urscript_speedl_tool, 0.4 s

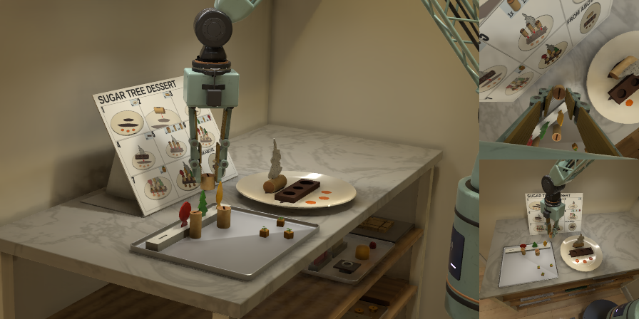R -55 521 1815, 0 100 0, 98 0 18, 34. Base. Camera 608, 1 26 97, 100 -4 0

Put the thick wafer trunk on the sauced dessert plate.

speedl(in_tool([-0.006, 0.171, 0.000, 0.01, 0.00, 0.61]), a=5)
rq_move(209)
set_base([0.000, 0.000, 0.000])
